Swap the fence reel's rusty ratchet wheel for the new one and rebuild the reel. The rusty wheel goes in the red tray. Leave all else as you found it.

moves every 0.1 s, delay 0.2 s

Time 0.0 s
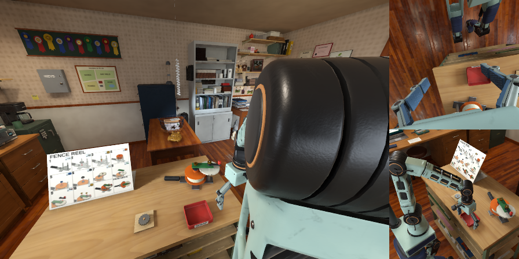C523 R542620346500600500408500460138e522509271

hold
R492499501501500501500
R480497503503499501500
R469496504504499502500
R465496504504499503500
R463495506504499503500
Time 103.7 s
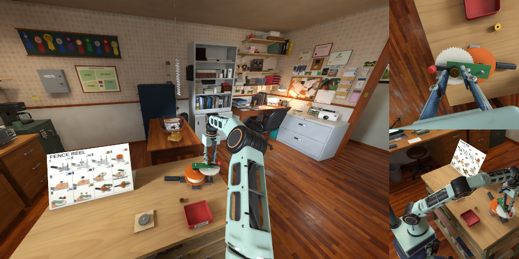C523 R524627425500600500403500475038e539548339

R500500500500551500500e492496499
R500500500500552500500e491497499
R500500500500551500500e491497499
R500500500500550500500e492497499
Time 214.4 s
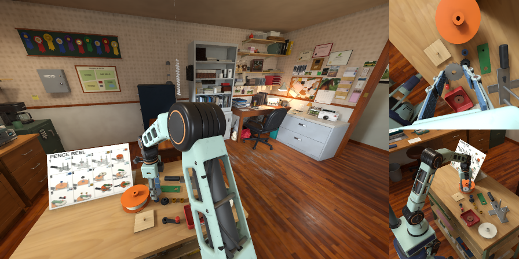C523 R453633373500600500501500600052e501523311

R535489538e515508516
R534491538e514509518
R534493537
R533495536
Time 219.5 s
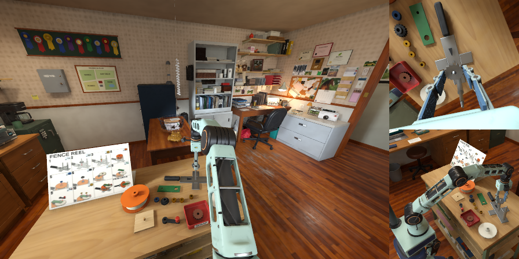C523 R502635425502600500501500600051e516547340

R498500500500500494500
R498500500500500495500
R499499500500500495500
R499499500500500496500
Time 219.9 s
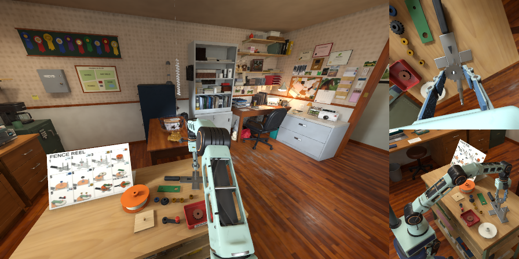C523 R502635425510600500501500600051e513548341

R499500500500500497500
R499500500500500498500
hold
hold
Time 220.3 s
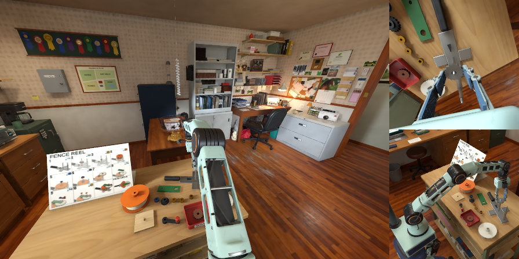C523 R501634425516599500501500600051e510549341

R500500500500500500500
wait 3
R500501500
hold
R500502500
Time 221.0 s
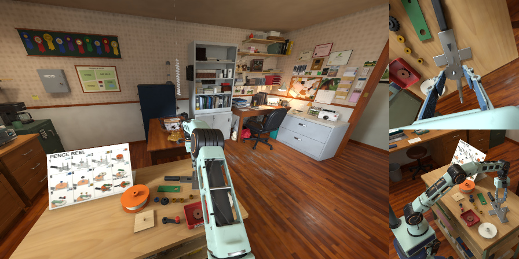C523 R501635425517598500501500600051e509549341

R500501499
R500501499
hold
hold
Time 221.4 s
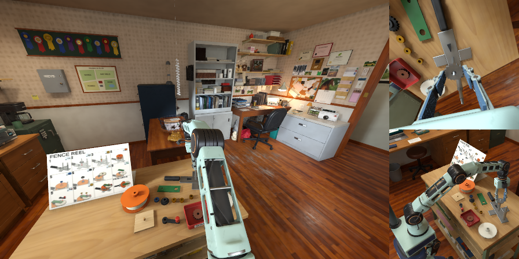C523 R501635425517598500501500600051e509549341

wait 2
R500503499
R500506500
R500507500
R499506500
R499505500
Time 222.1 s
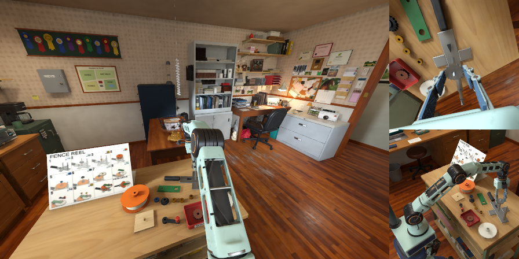C523 R501637425517598500501500600051e509549341

R499505500
hold
hold
hold
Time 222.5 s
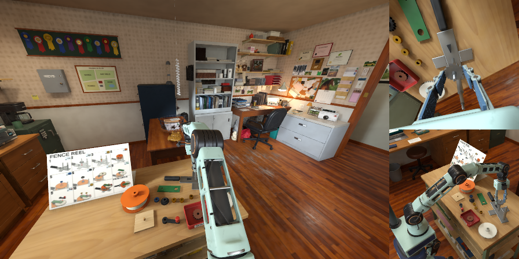C523 R501640425517598500501500600051e509551342

R499504500
R499508500
R499514500
R500516500
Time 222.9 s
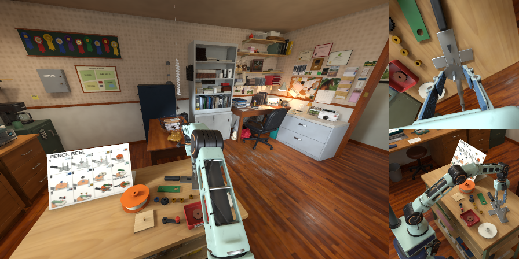C523 R501641425517598500501500600051e509551342

R500518500
R500517500
R500517500
R500517500
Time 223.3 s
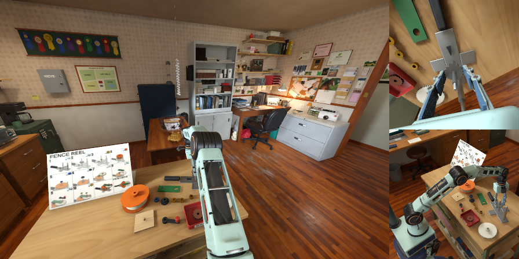C523 R501649425517598500501500600051e509553344

R500518500
R499518499
R499515500
R500512500
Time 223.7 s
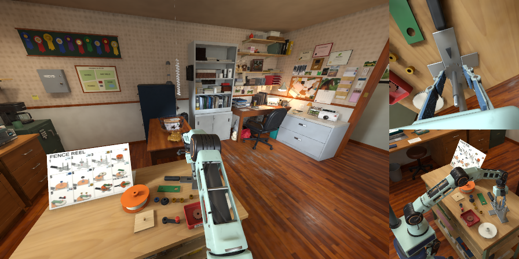C523 R501656425517598500501500600051e508556345

R500509500
R500506500
hold
hold
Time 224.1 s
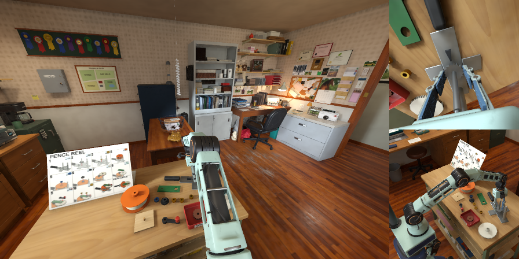C523 R501661425517598500501500600051e508558346

hold
R500500500
R500502500
R500503500
R500503500
R500503500
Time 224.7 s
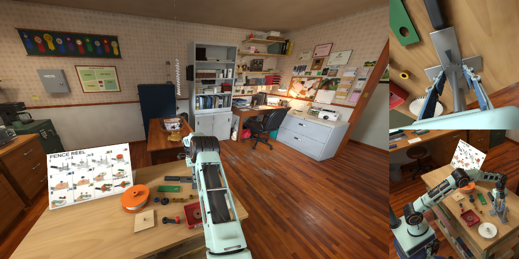C523 R501662425517598500501500600051e508559346

R499504500
R499503500
R499503500
hold
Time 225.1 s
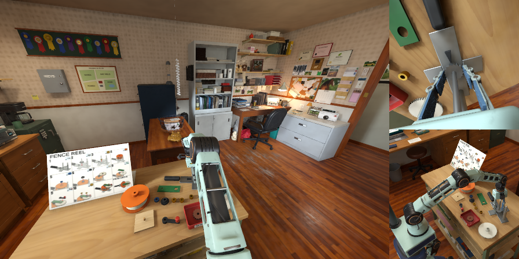C523 R501663425517598500501500600051e508559347

hold
hold
R500504500500500500516
R500503500
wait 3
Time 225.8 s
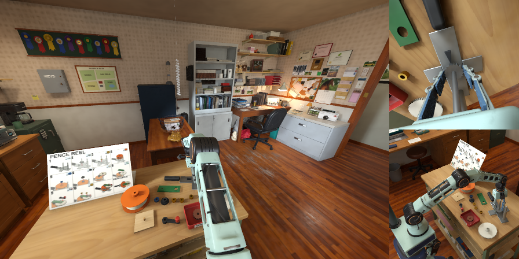C523 R501663426517598500501500600063e508560347

hold
hold
hold
R500491500500500501500
R501478500500500502494e509489496
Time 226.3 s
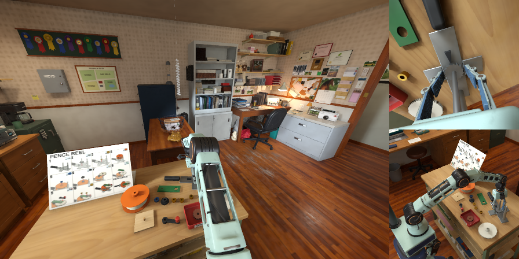C523 R501663426517598500501500600067e508559347

R502461499500500505496
R502451500500500507492
R502447500500500508500
R501449501499500509493
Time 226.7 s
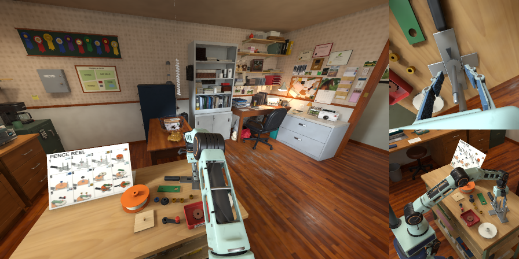C523 R502651425512599500501500600063e511555345

R501461501499500507500
R500478501500500505500
R499492500
hold
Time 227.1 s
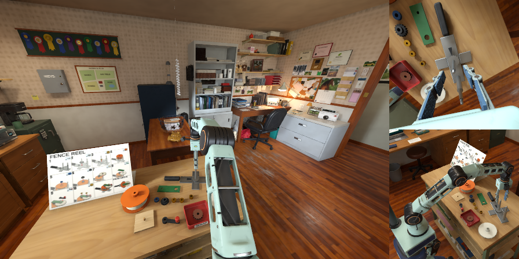C523 R502632426501600500501500600055e516547341

R500500500
hold
R500499499499500500496
R498493493
R495487484500500500494
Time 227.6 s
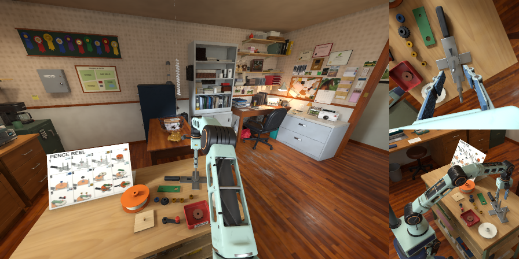C523 R502631426500600500501500600055e517546340

R493487472
R493494463
R493506456500500500497
R493515454499500500495e504473471
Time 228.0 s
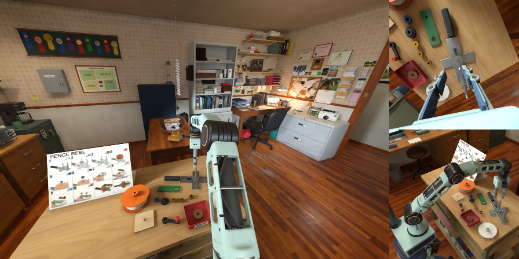C523 R500627419500600500501500600047e517539334

R494520458
R495524464
R496530473
R497536482
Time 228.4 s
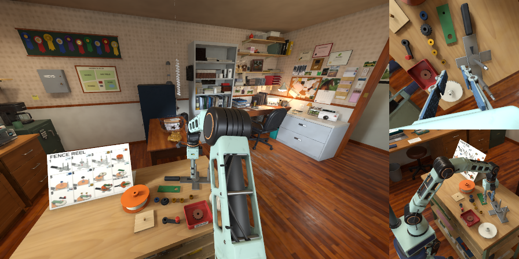C523 R497632400500600500501500600042e518528322

R497543488
R497547491500500500500
R498540495
R499531498
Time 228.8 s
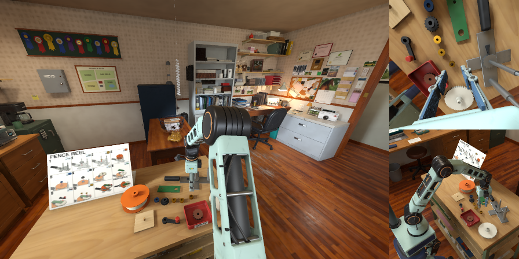C523 R496648391500600500501500600042e517528322

R499521500e501510511
R499515500
R500508500
hold
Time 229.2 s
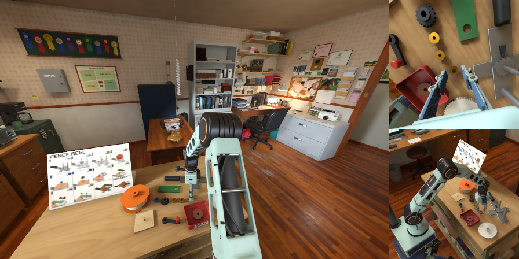C523 R495663390500600500501500600042e516534329

hold
R500500500500500500497
R499501500500500500470
hold
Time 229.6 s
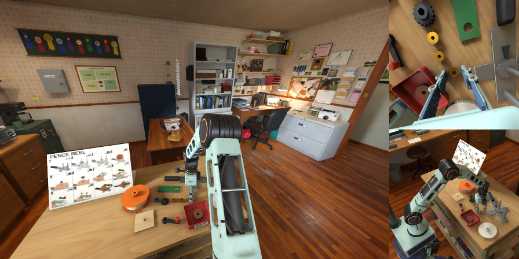C523 R495664390500600500501500600042e516534329

hold
hold
hold
hold
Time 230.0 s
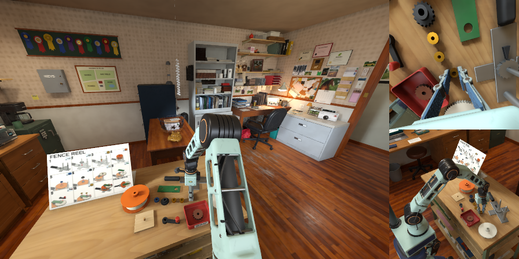C523 R495665390500600500501500600023e516534329

hold
hold
R500490500
R500478500
R500465501
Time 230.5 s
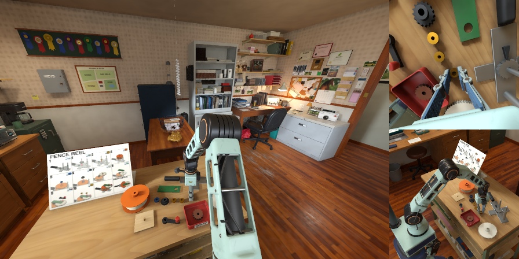C523 R495664390500600500501500600023e516534329

R500457502
R500452507
R501453512
R502460517
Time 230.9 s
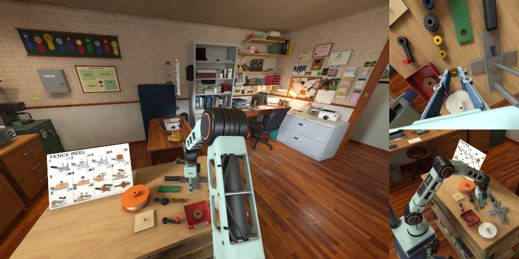C523 R495645391500600501501499600023e517527321

R504466521
R506473530e505510513
R508477539
R511484545
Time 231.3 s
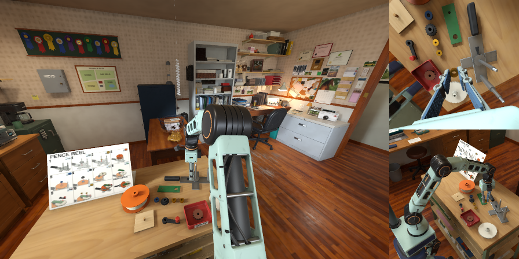C523 R496630401500600500501500600023e518527322

R511490546
R509498540
R507504531
R504507521
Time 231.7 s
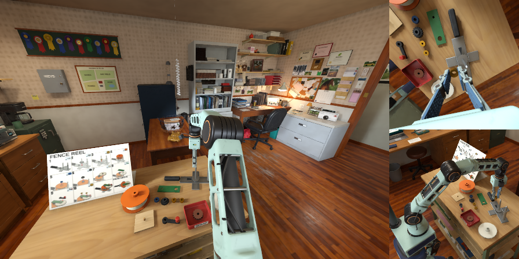C523 R500624417500600499501501600023e518536331

R502508514
R501505507
hold
hold
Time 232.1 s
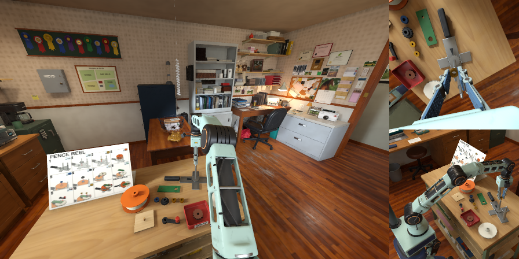C523 R502627425500600500501500600023e517546339

hold
hold
R500502500
R500504500
R500506499
